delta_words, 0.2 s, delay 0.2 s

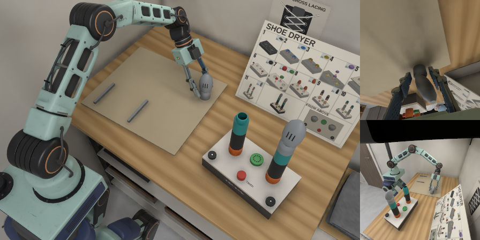R 55 898 815, 35 86 -38, 73 0 68, 56. Base. Camera 1746, -3 81 59, 100 4 0

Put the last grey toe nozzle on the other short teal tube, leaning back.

R right 5 down 11 near 4 tipaway 0 B500500500
